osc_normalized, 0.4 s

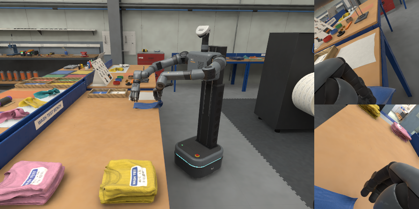R 698 -114 75, 2 2 -100, 72 70 3, 36, tips 17 20 124, 26 73 125, 6 73 124, -15 73 121. L 526 -24 75, -14 -8 -99, 15 98 -10, 0, tips 13 -44 122, 24 -48 124, 6 -51 126, -13 -48 121. Base. Camera 1422 1278 606, -52 -78 -35, -83 55 1

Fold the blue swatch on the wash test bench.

[0.045, 0.055, -0.031, -0.017, 0.028, 0.053, 0.25, 0.000, 0.000, 0.000, 0.000, 0.000, 0.000, 0.000, 0.000, 0.000, 0.000, 0.000, 0.000, 0.000, 0.001, -0.004, 0.015, 0.009, -0.047, 1.00, 0.000, 0.000, 0.000, 0.000, 0.000, 0.000, 0.000, 0.000, 0.000, 0.000, 0.000, 0.000, 0.000, 0.000, 0.000]
